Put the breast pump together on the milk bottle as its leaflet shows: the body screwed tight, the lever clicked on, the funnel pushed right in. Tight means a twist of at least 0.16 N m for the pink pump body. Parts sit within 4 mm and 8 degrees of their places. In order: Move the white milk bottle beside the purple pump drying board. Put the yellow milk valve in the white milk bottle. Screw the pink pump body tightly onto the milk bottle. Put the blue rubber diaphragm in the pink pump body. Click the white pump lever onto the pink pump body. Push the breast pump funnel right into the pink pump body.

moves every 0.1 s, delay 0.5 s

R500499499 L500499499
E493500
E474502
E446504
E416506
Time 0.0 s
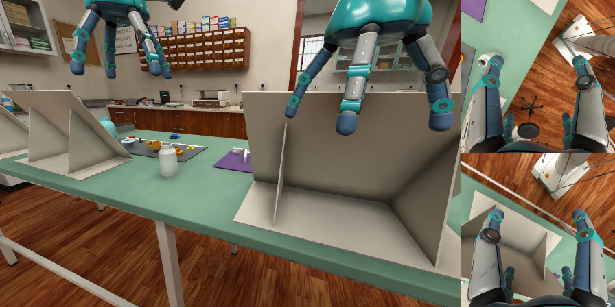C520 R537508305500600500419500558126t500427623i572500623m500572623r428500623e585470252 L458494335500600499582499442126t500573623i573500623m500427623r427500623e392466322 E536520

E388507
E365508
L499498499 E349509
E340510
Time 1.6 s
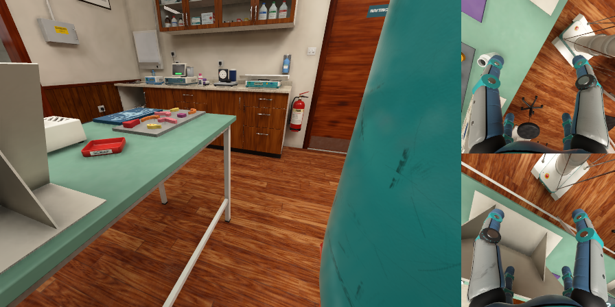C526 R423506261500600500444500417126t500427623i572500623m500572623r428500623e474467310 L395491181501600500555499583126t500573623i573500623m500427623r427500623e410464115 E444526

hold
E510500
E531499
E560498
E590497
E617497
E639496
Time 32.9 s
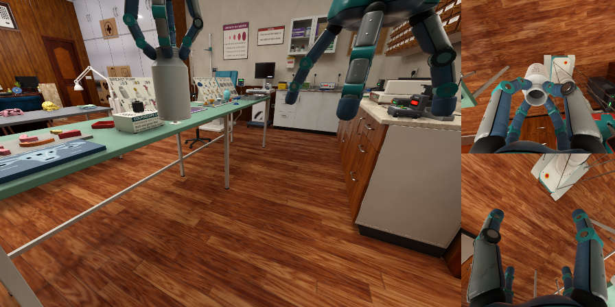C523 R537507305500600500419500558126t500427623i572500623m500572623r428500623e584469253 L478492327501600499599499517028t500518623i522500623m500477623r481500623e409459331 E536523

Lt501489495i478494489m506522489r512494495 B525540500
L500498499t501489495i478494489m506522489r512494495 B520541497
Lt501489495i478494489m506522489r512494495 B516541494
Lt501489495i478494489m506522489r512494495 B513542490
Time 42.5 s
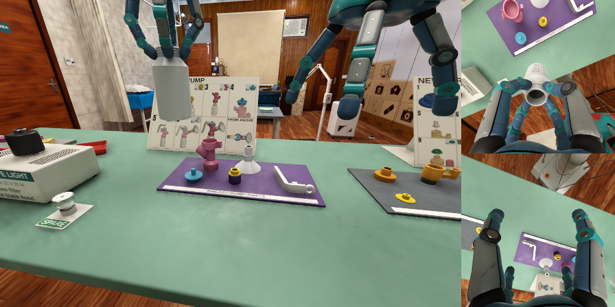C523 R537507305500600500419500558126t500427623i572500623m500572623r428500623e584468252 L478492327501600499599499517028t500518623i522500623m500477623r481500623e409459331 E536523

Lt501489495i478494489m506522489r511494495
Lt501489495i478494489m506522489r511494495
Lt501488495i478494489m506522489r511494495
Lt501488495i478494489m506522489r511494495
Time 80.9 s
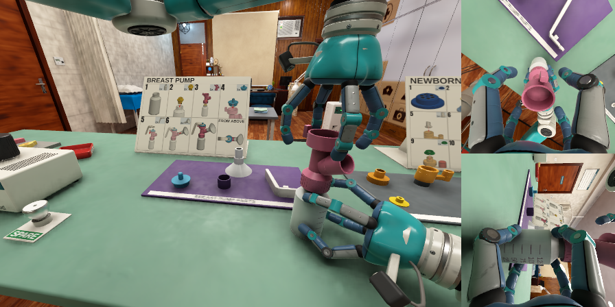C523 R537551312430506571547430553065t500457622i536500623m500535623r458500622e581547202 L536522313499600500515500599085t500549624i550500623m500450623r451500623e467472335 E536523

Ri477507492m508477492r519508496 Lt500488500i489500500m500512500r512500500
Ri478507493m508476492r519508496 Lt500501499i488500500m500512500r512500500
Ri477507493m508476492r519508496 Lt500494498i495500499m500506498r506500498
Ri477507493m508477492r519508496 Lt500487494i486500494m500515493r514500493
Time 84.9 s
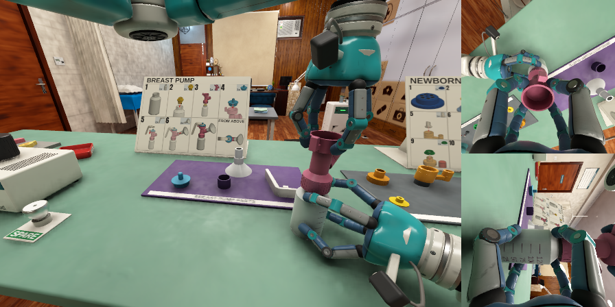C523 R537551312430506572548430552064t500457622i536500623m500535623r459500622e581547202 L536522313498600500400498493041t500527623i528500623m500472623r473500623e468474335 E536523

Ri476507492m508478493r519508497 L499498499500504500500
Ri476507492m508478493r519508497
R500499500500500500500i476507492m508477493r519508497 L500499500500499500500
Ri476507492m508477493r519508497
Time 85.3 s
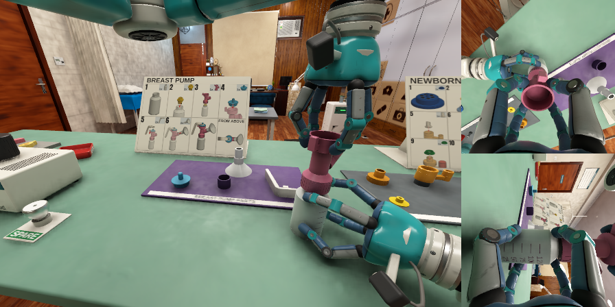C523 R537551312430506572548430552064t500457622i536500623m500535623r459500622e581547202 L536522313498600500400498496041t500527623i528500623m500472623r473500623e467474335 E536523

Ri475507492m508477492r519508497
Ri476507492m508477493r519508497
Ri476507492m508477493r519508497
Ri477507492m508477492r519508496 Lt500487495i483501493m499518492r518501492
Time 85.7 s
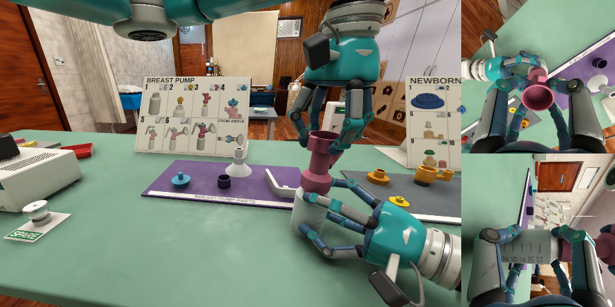C523 R537551312431506572548429552064t500457622i536500623m500535623r459500622e581547202 L536522313498600500400498498041t500527623i528500623m500472623r473500623e467474335 E536523

Ri476507492m508478492r519508496 L499499499t500495498i494500498m500507498r506500498
Ri476507492m508478493r519508497 L499499499500502500500t500501500i501500500m500499500r499500500
Ri477507493m508478493r519508497 Lt500502500i502500500m500498500r498500500
Ri477507493m508478493r519508497 Lt500503500i503500500m500497500r497500500
Ri477507492m508478492r519508496 L500498500500500500500t500504500i504500500m500497500r496500500
Ri476507492m508477492r519508496 L500495500t500512500i511500500m500488500r488500500
Ri476507492m508477492r519508496 L499479500t500517500i517500500m500483500r483500500
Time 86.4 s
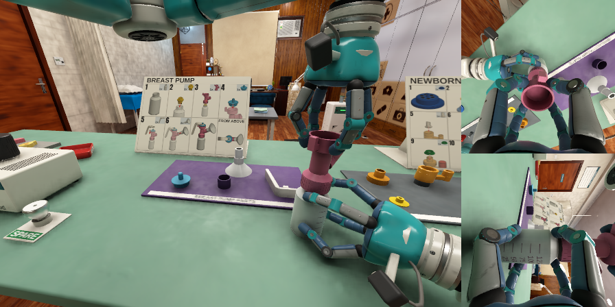C523 R537551312431506572548429552064t500457622i536500623m500535623r459500622e581547202 L536522314498600500400499496043t500528623i528500623m500472623r472500623e467474335 E536523

Ri477507492m508477492r519508496 L496463502500497500500i514500500m500486500
Ri477507492m508477492r519508496 L482465508500487500500
Ri477507492m508478492r519508496 L467480516500477500500
Ri477507493m508478493r519508497 L459501522500468500500
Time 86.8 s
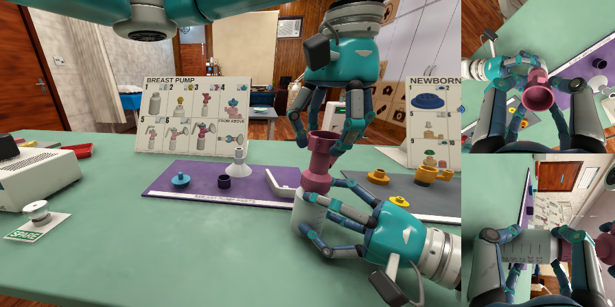C523 R537551312431506572548430552064t500457622i536500623m500535623r459500622e581547202 L536522313498600500400498497051t500532623i532500623m500468623r468500623e467474335 E536523

Ri477507492m508477492r519508496 L457518524500463500500
Ri477507492m508477492r519508496 L456526524500461500500
R499499499i477507492m508477492r519508496 L455527523500461500500
Ri477507492m508478492r519508496 L456527523500461500500
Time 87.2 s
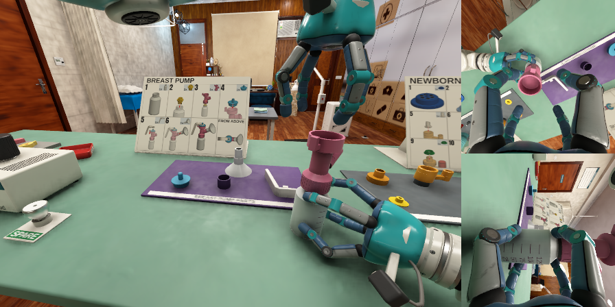C523 R537550312430506572548430552064t500457622i535500623m500535623r459500622e581547202 L531510316499600500401499484081t500547623i547500623m500453623r453500623e464468336 E536523

Ri477507492m508477492r519508496 L456527524500461500500
Ri477507493m508477492r519508496 L456526524500461500500
Ri478507493m508477492r519508496 L457526523500461500500
Ri477507492m508477492r519508496 L456527523500461500500
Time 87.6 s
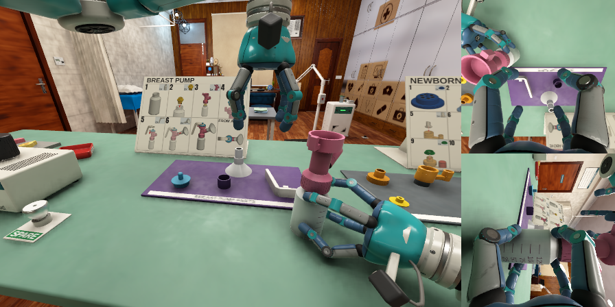C523 R537550312430506572548430552064t500457622i535500623m500535623r459500622e581547202 L512518327499600500425499434082t500547623i547500623m500453623r452500623e443470339 E536523

Ri477507492m508477492r519508496 L456528523500464500500
Ri477507492m508478492r519508496 L457526522501475500500
Ri477507492m508477492r519508496 L462523519501486500500
Ri478507493m508477492r519508496 L477513512500494500500
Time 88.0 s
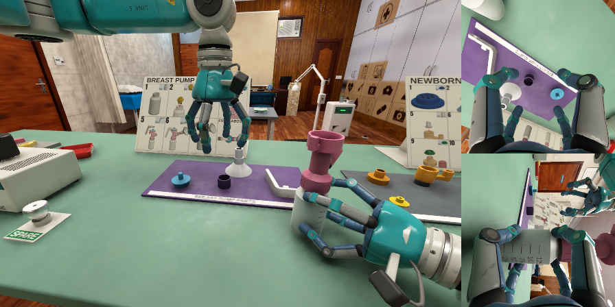C523 R537550312431506572548429552064t500457622i535500623m500535623r459500622e581547202 L492531337500600499476499403082t500547623i547500623m500453623r452500623e422474337 E536523

Ri478507493m508477492r519508496 L493503504
Ri477507492m508477492r519508496 L499498500
Ri477507492m508478492r519508496
Ri478507493m508478492r519508496 L500500499t500496500i496500500m500504500r504500500
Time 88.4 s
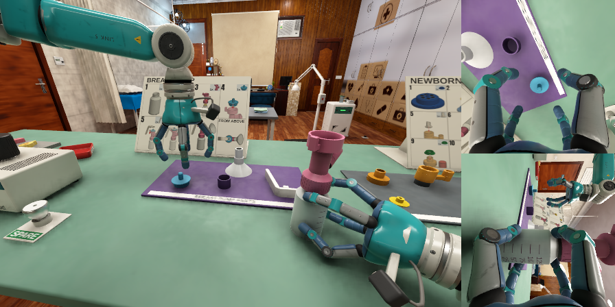C523 R537550312431506572548429552064t500457622i535500623m500535623r459500622e581547202 L473543348500600499521499402082t500547623i547500623m500453623r452500623e405475331 E536523

Ri478507493m508477492r519508496 L500511500t500488500i488500500m500512500r512500500e504503502
Ri477507493m508477492r519508496 L500521500i488500500
Ri477507492m508477492r519508496 L500523500t500488500i488500500m500512500r512500500
Ri477507492m508477492r519508496 L499520499t500487500i488500500m500512500r512500500
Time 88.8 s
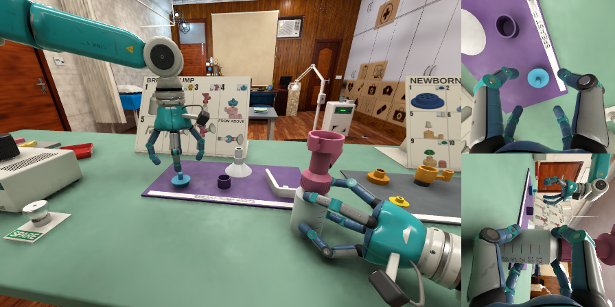C523 R537550312430506572548430552064t500457622i535500623m500535623r459500622e581547202 L469546350500600499524499403082t500547623i547500623m500453623r452500623e401475329 E536523

Ri478507493m508477492r519508496 L499510500t500496500i496500500m500504500r504500500
Ri478507493m508477492r519508496 L500502500t500494498i491500498m500509498r509500498
Ri477507492m508477492r519508496 Lt500496500i497500500m500504500r504500500
Ri477507492m508477492r519508496 Lt500496500i496500500m500505500r505500500
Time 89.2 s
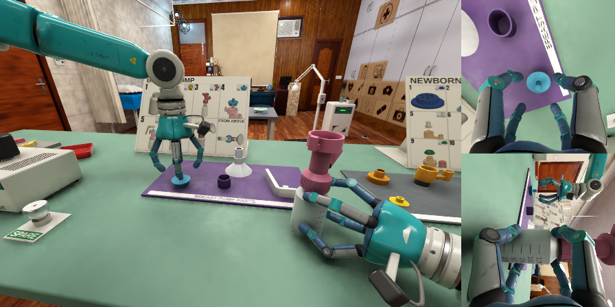C523 R537550312430506572548430552064t500457622i535500623m500535623r459500622e581547202 L469552350500600499524499403061t500537624i538500623m500462623r462500623e402477330 E536523

Ri477507493m508477493r519508496 Lt500498499i496500499m500504499r504500499
Ri478507493m508477492r519508496 Lt500497500i498500500m500503500r503500500
Ri478507493m508477492r519508496 Lt500489500i491500500m500510500r510500500
Ri477507492m508477492r519508496 L500497499i490500501m500510501r510500501
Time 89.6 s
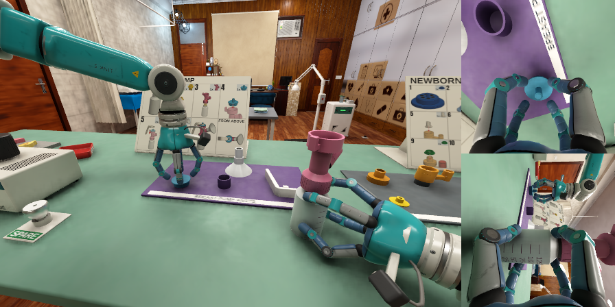C523 R537550312431506572548429552064t500457622i535500623m500535623r459500622e581547202 L469557350500600499524499403041t500527623i527500622m500473623r472500623e403480330 E536523

Ri477507492m508477492r519508496 Lt500488500i489500500m500511500r511500500
Ri477507493m508477492r519508496 Lt500495500i489500500m500506500r506500500
Ri478507493m508477492r519508496 Lt500495500i495500500m500506500r506500500
Ri477507493m508477492r519508496 Li495500500m500505500r505500500
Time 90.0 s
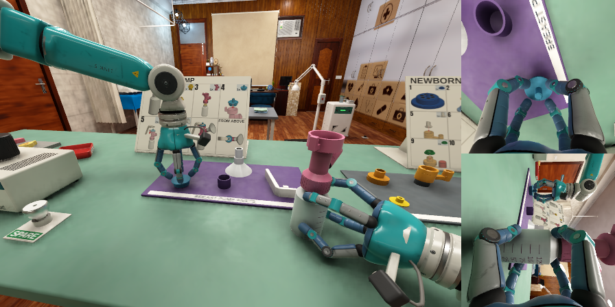C523 R537550312431506572548429552064t500457622i535500623m500535623r459500622e581547202 L469557350500600499524499403035t500524623i525500622m500476623r476500623e403480330 E536523

Ri477507492m508477492r519508496 Lt500495498i495500497m500507497r507500497
Ri477507492m508477492r519508496 L500495500t500491495i488500493m500513492r513500492
Ri477507493m508477492r519508496 L501480500t500489493i486500491m500516490r515500491
Ri478507493m508477492r519508496 L504463497500499501500t500491494i489500493m500513492r512500493
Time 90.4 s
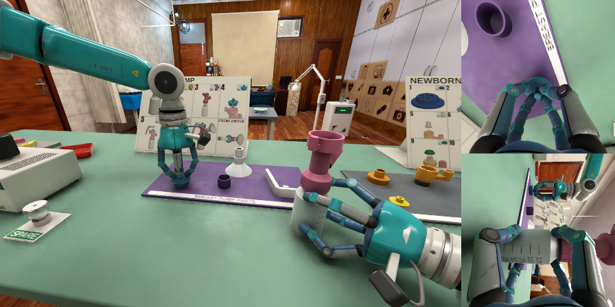C523 R537550312431506572548429552064t500457622i535500623m500535623r459500622e581547202 L469556350500600499524499403012t500512623i513500623m500486623r486500623e403480330 E536523

Ri477507493m508477492r519508496 L516459490500498501500t500490495i488500493m500514492r513500493
Ri477507492m508477492r519508496 L530463483500497500500t500489494i486500492m500516490r515500491
Ri477507492m508477492r519508496 L539467480500496500500t500488493i484500491m500517489r516500490
Ri477507493m508477492r519508496 L541469479500495500500
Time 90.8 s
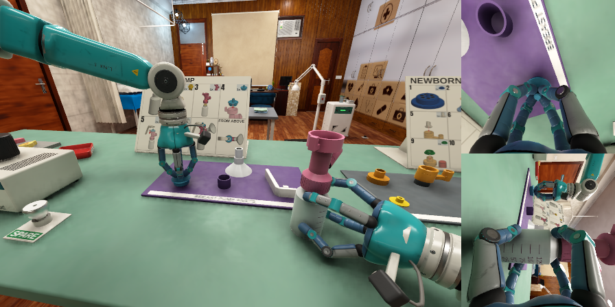C523 R537550312431506572548430552064t500457622i535500623m500535623r459500622e581547202 L470555350500600499524499403007t500510623i510500622m500489623r490500622e403480330 E536523

Ri477507493m508477492r519508496 L539470478500495500500i485500491m500517490
Ri477507493m508477492r519508496 L538469478500495500500
Ri477507492m508477492r519508496 L538470478500495500500e539490509
Ri477507492m508477492r519508496 L539470477500495500500
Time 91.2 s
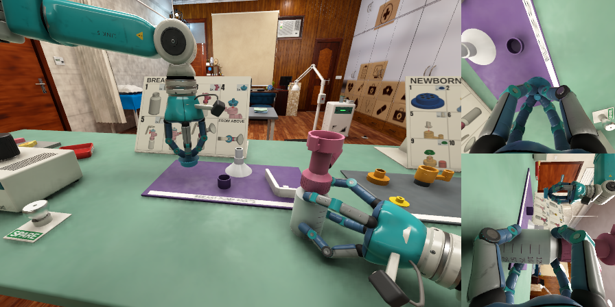C523 R537550312431506572548429552064t500457622i535500623m500535623r459500622e581547202 L479539345500600499528499404007t500509623i510500622m500489622r490500622e406475332 E536523

Ri477507492m508477492r519508496 L538470478500494500500
Ri477507493m508477492r519508496 L538470479500494500500
Ri477507493m508477492r519508496 L539470478500495500500
Ri477507492m508477492r519508496 L540472476500495500500
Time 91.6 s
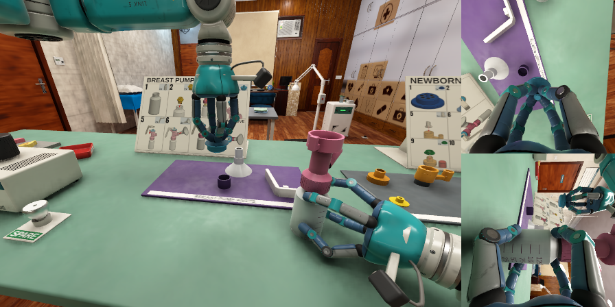C523 R537550312431506572548429552064t500457622i535500623m500535623r459500622e581547202 L496526335499600499535500406006t500509622i510500622m500489622r490500622e422474337 E536523

Ri477507492m508477492r519508496 L541478476500495500500
Ri477507492m508477492r519508496 L540486477500496499500
Ri477507492m508477492r519508496 L533500481
Ri477507493m508477492r519508496 L523510487
